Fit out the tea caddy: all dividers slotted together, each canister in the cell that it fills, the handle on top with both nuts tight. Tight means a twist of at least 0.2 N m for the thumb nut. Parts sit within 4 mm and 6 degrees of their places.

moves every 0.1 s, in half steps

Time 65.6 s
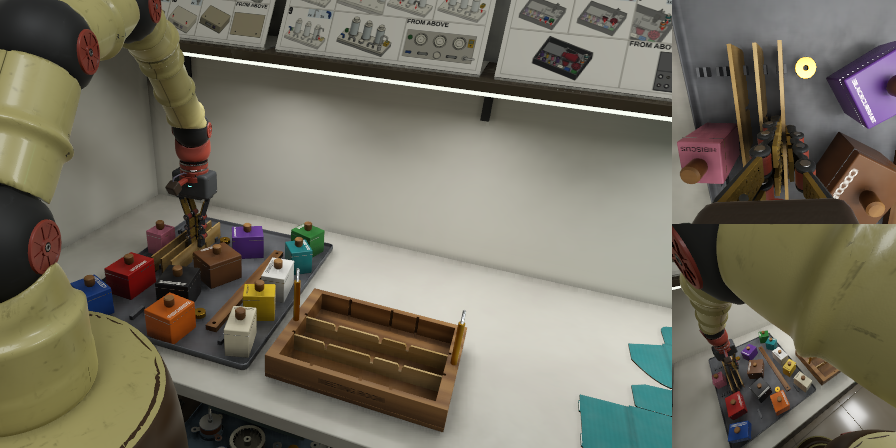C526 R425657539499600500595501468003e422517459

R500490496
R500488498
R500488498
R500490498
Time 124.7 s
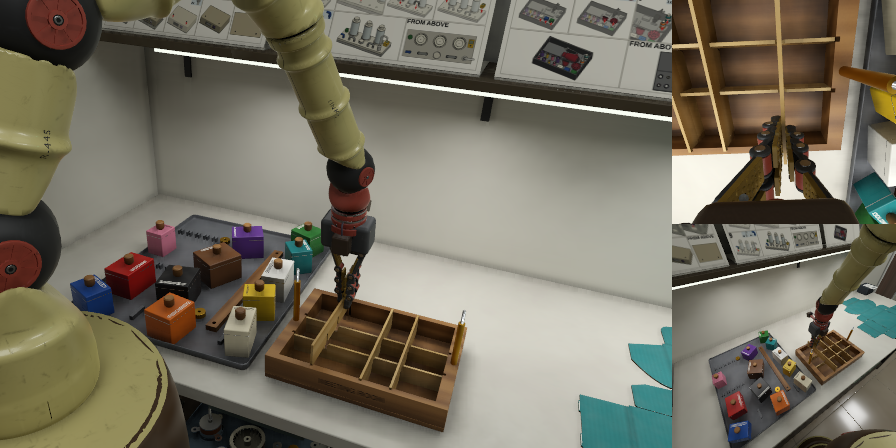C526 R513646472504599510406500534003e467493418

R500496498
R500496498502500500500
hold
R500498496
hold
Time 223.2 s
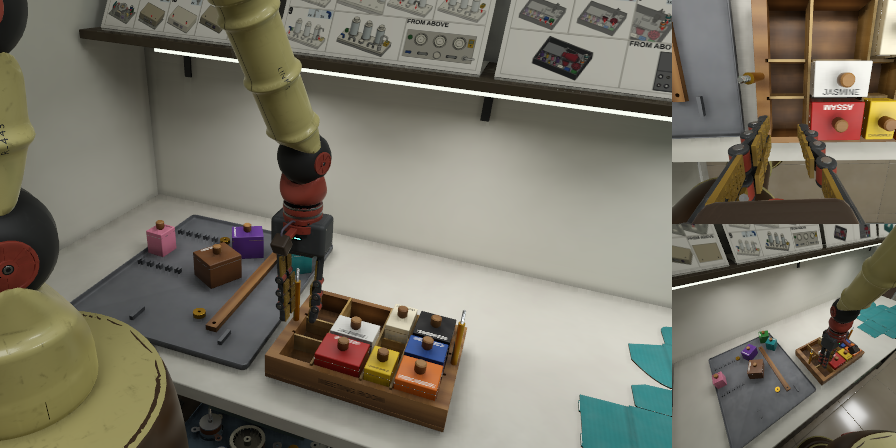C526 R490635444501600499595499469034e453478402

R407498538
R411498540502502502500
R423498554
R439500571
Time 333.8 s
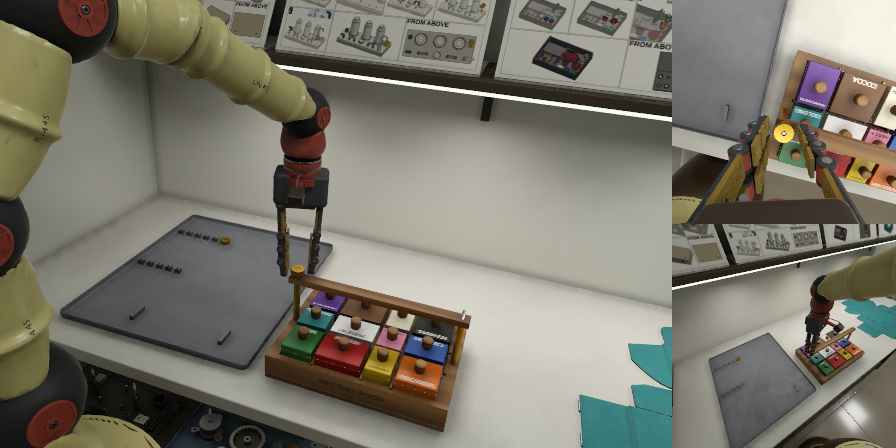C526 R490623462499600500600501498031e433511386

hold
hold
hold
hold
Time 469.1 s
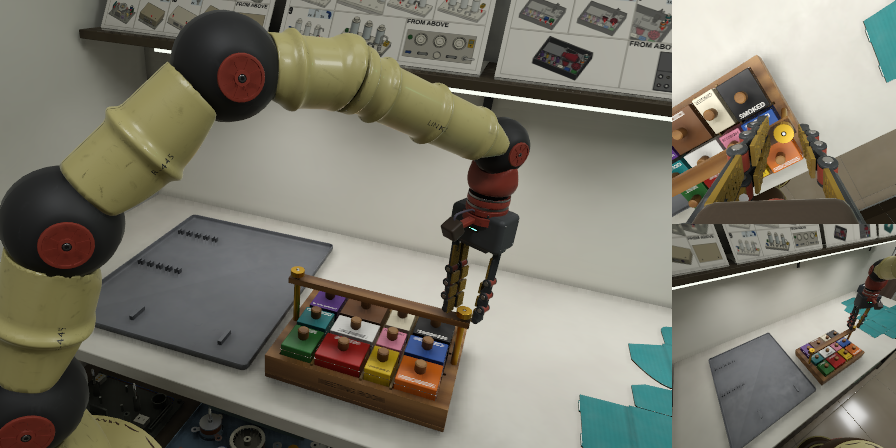C526 R562624436500600500572501430036e471524391

R496498500500448500500
R496498500500472500500
R498496500
hold
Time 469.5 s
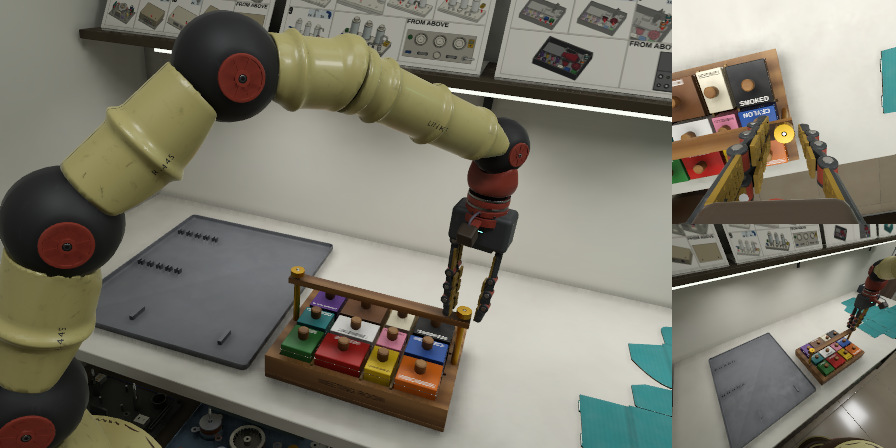C526 R561624436499600500587501450036e471524391

hold
hold
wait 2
R496496500500500498463
hold
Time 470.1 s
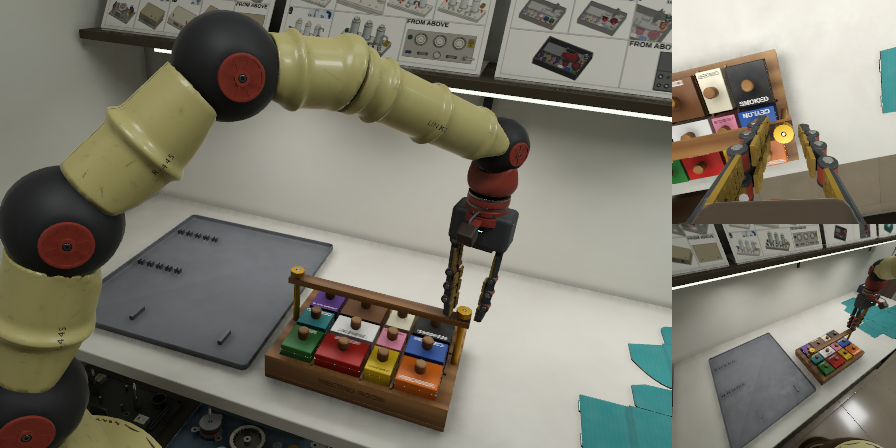C526 R561624436500600500586500450036e471524391

hold
hold
hold
hold
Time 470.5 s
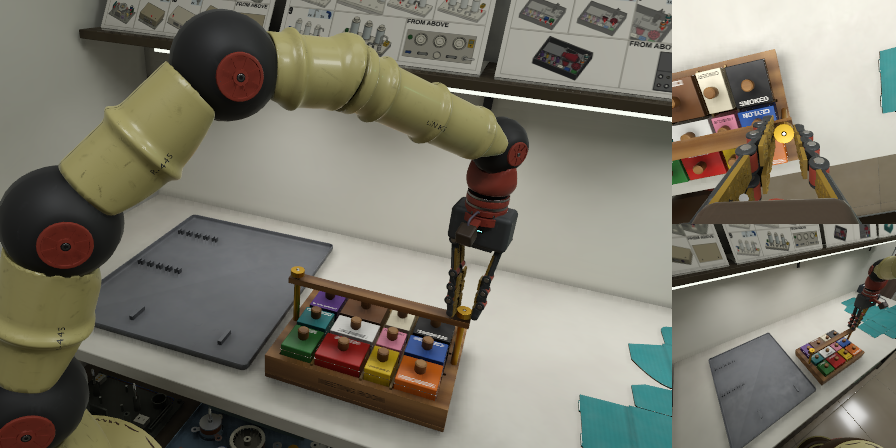C526 R561624436500600500586500450024e471524391

hold
hold
hold
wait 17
R496498500500518500500
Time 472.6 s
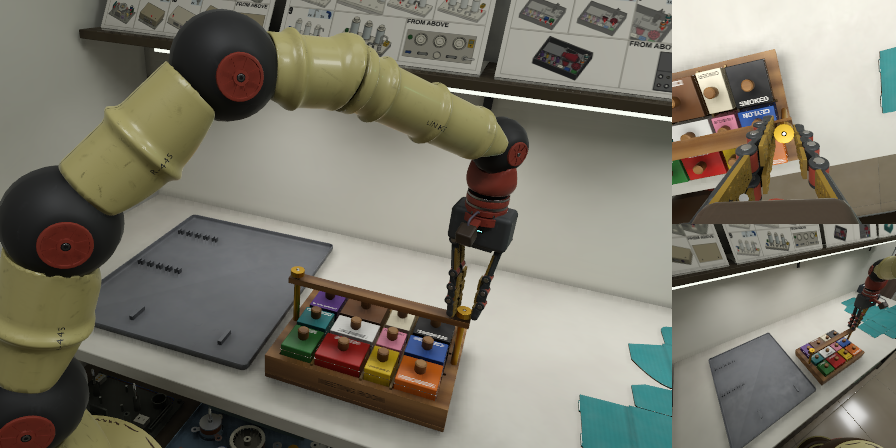C526 R561624436500600500586500450023e471524391

R498498498500550500500
R498498498502576500500
R498498498502586500500
R498498500500586502500
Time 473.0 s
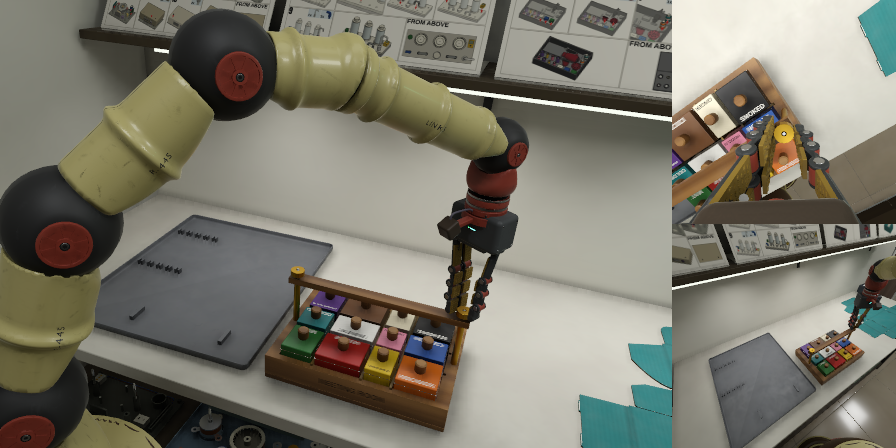C526 R561624436500600501557500418023e471524391

R496498500500586502500
R496498500500586500500
R496496500500586500500
R496496500500586500500
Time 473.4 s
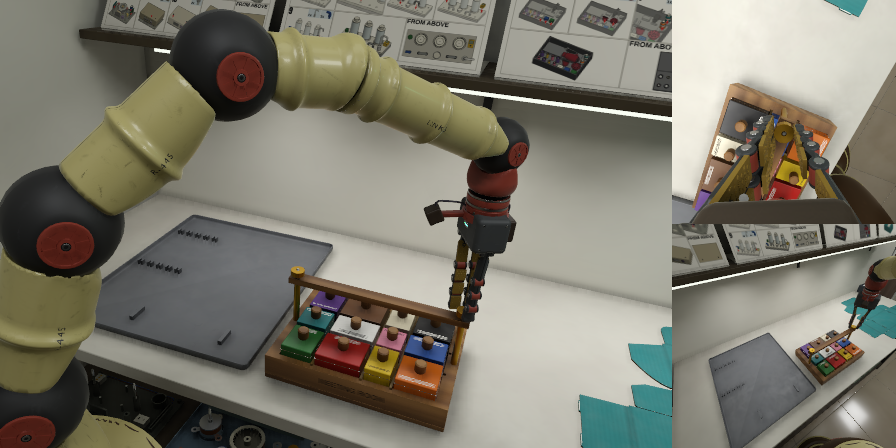C526 R561624436500600500501500400023e471524391

R496496498500586500500
R496496498500586500500
R496496500500586500500
R496496500500586500500
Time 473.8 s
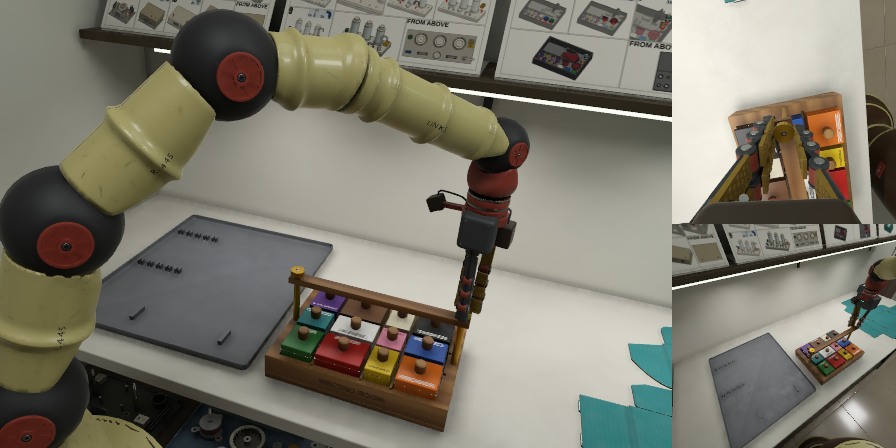C526 R561624436500600500444500417023e471524391

R496496500500586500500
R498496500500586500500
R498496500500586500500
R498496500500586500500
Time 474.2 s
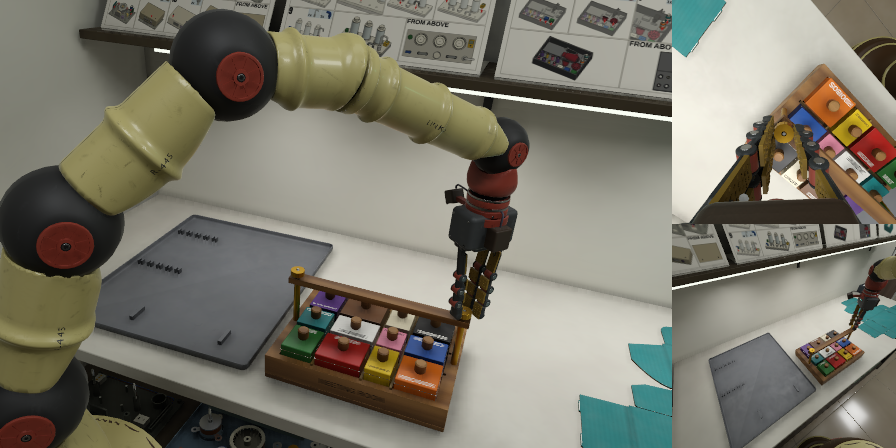C526 R561624436500600500407500463023e471524391

R498496500500586500500
R498496500500586500500
R498496500500586500500
R498496500500588500500
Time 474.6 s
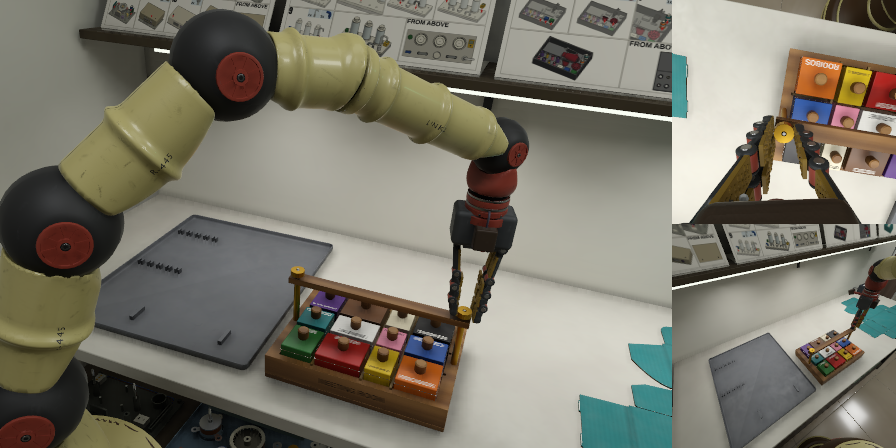C526 R561624436500600500402500521023e471524391

R498496500500570500500
R498496500502536500500
hold
hold
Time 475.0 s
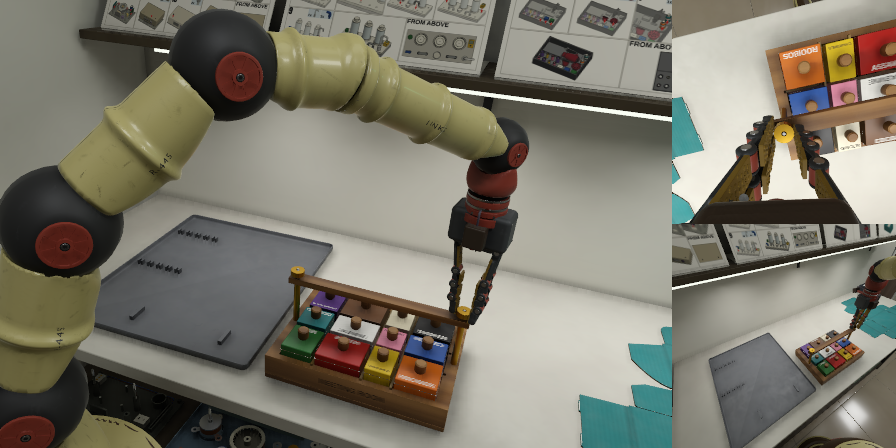C526 R561624436500600500414500550023e471524391

R498496500500500500514
R498496500500500500513
hold
hold
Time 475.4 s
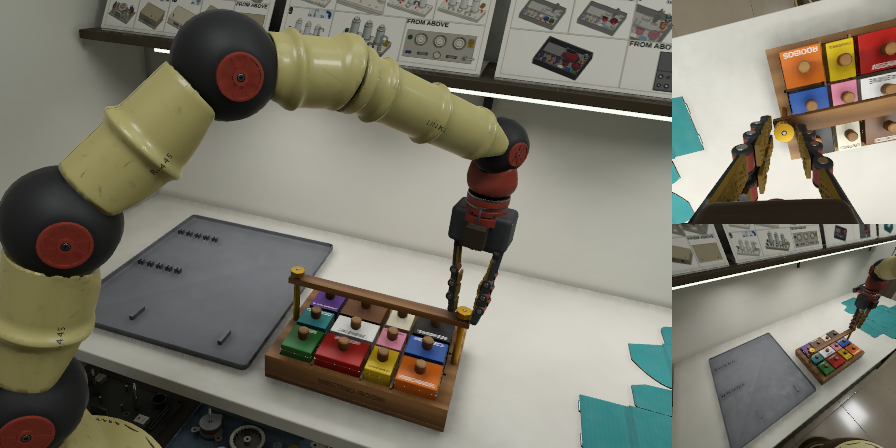C526 R561624436500600500414500550034e471524391

R496498498
hold
hold
hold
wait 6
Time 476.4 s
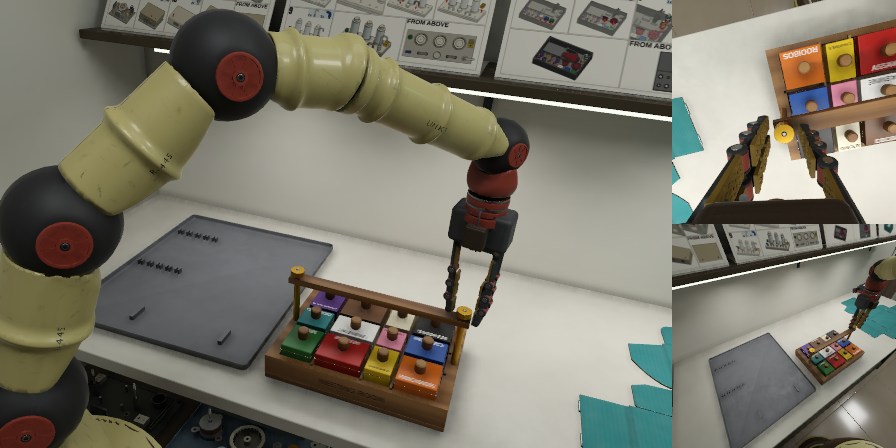C526 R561624436500600500414500550036e471524391

R498496500500486500500
R498496500500462500500
R498496500500442500500
R496496500500434498500
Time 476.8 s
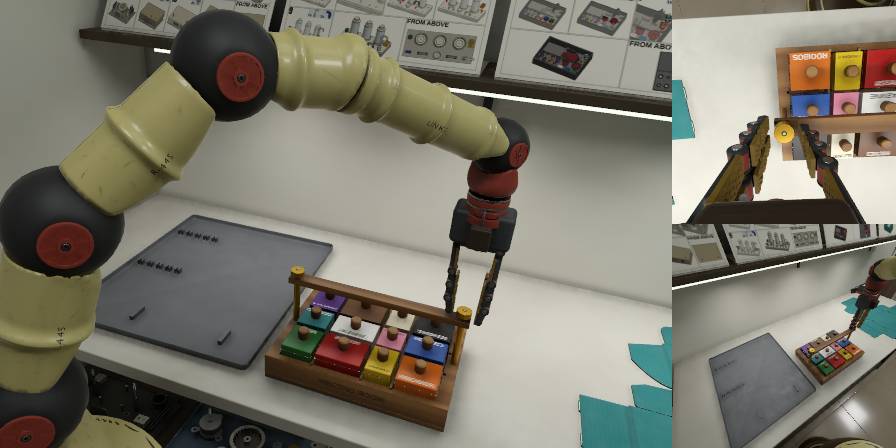C526 R561624436500600500405500530036e471524391

R496496500500432498500
R496496500500432500500
R498498500500434500500
R498498500500434500500
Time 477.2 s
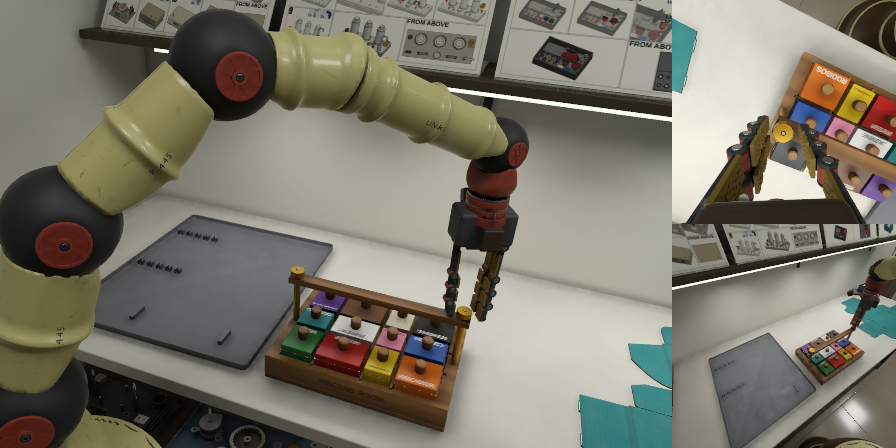C526 R561624436500600501401500484036e471524391

R498498500500434500500
R496496498500434500500
R498496498500434500500
R498496498500434500500
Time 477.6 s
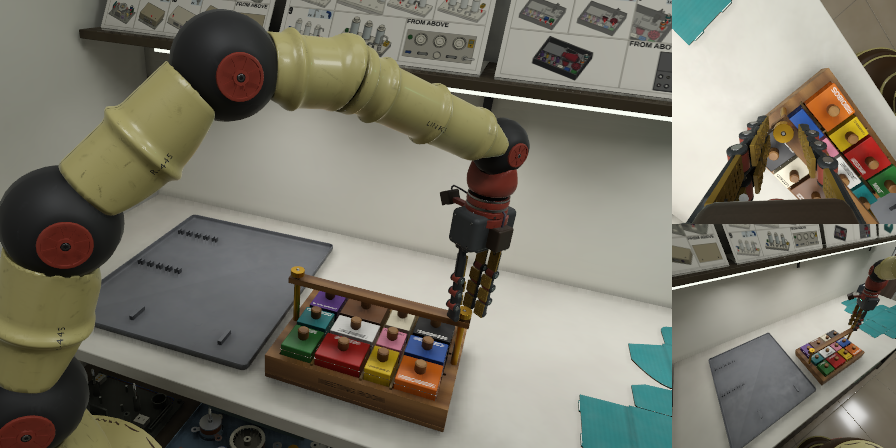C526 R561624436500600501419500442036e471524391

R498496500500432500500
R498496500500432498500
R496496500502434498500
R496496500500434500500
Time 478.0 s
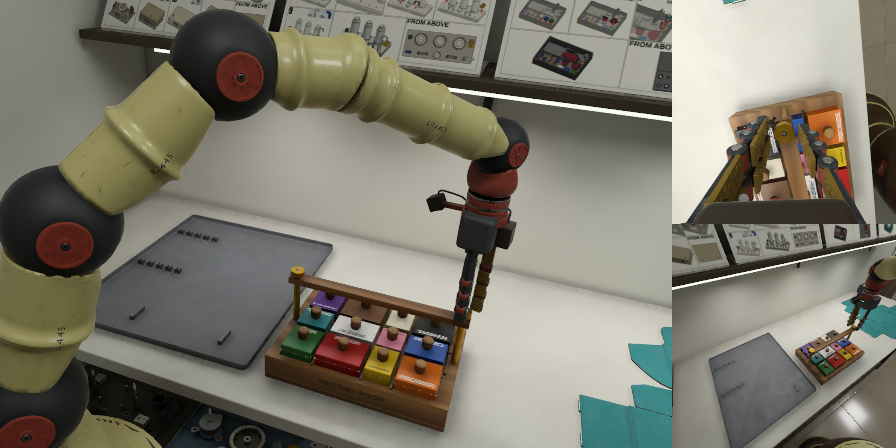C526 R561624436500600501454501411036e471524391

R498498500500434500500
R500498500500434500500
R498498500500434500500
R496496500500432500500
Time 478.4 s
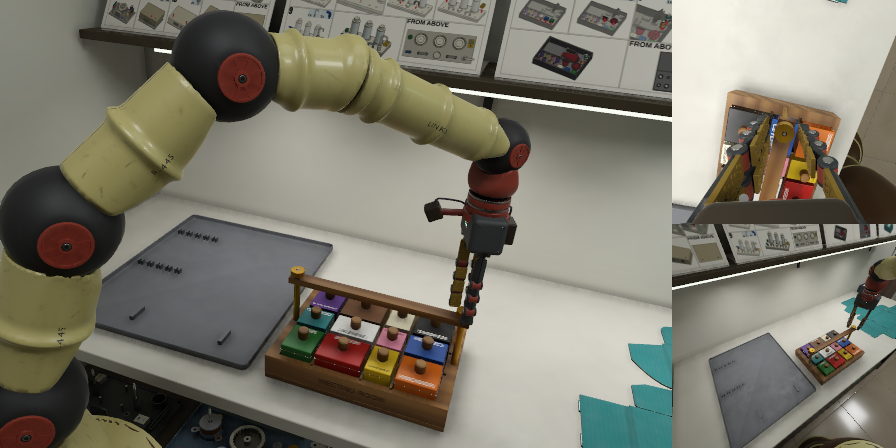C526 R561624436499600501498501400036e471524391

R496496500500432498500
R498496500500434498500
R498496498500434500500
R498496498500434500500
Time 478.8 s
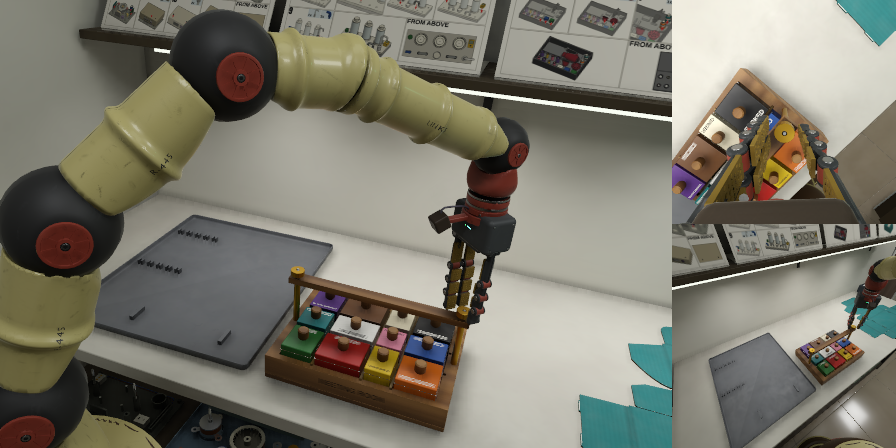C526 R561624436500600501544501410036e471524391

R498496498500434500500
R498496500500434500500
R498496500500432500500
R498498500500446498500
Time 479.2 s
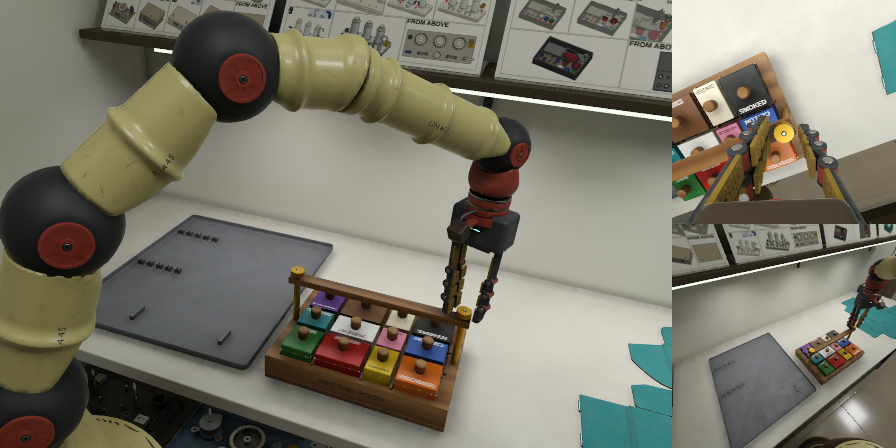C526 R561624436499600501579501439036e471524391

R496498500500472498500
R496496500
hold
hold
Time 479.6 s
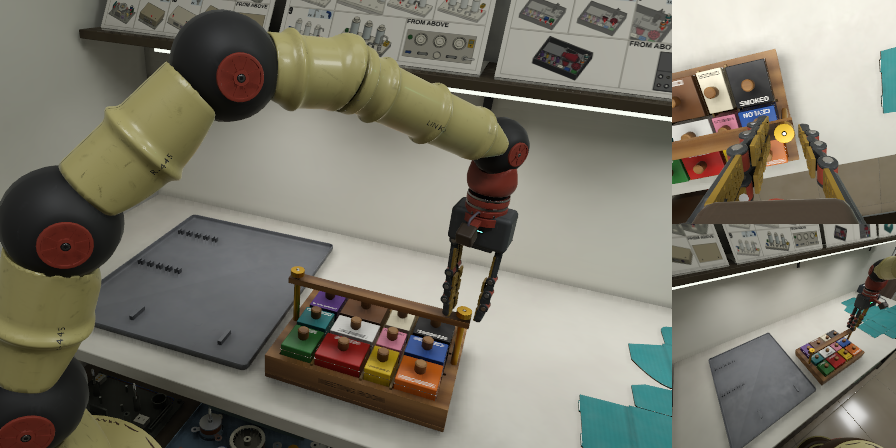C526 R561624436500600501586501450036e471524391

hold
hold
hold
R496496500500500500463
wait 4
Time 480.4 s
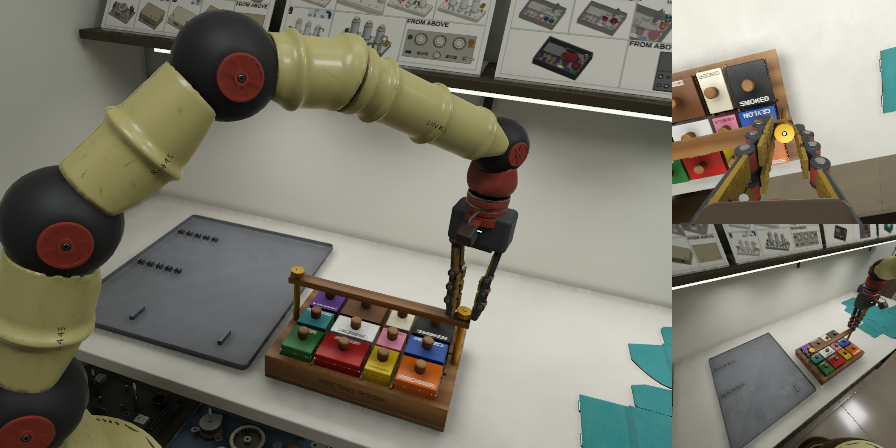C526 R561624436500600500586501450024e471524391

hold
hold
hold
hold
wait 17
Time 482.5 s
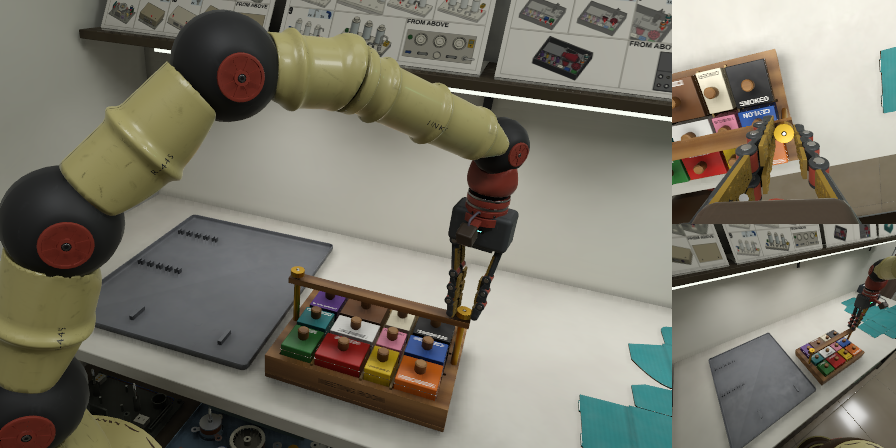C526 R561624436500600500586501450023e471524391

R498498500500518500500
R498498500500550500500
R498498500500576500500
R498498500500584500500
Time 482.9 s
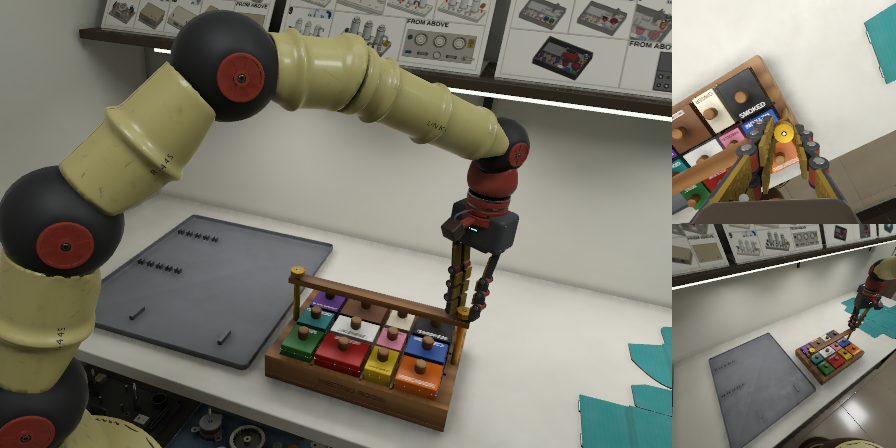C526 R561624436500600501563501422023e471524391

R498498498500586500500
R496498498500586500500
R496498498500586500500
R496498500500586502500
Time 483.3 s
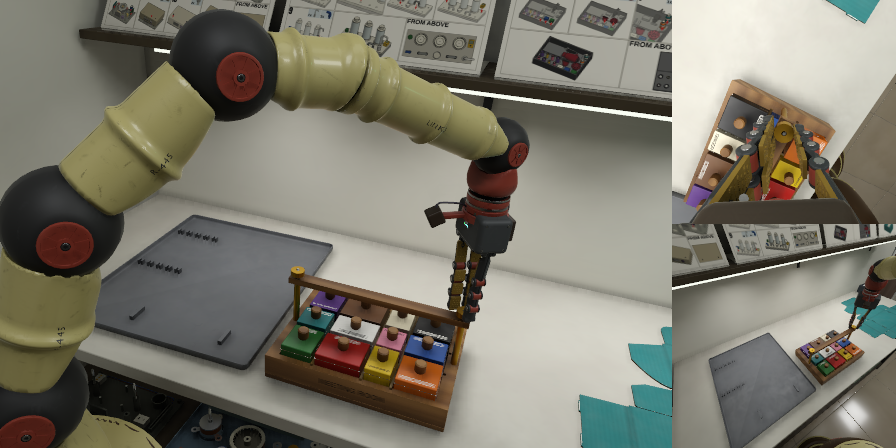C526 R561624436500600501508501400023e471524391

R496498500500586502500
R498496500502586500500
R498496500500586500500
R498496500500586500500
